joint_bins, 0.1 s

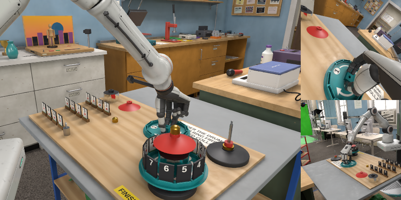R joints -20 38 97 48 19 -75, 675 300 39, 0 0 -100, 74 67 0, 36, tips 21 38 177, 34 94 179, 9 96 178, -14 57 94, -30 55 85. Torso joints 518. Base. Camera 335 -515 465, 29 89 -34, 95 -31 2

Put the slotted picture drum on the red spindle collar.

128 128 128 128 128 128 49 128 129 128 128 126 128 128 126 128 128 128 128 128 128 128 128 128 128 128
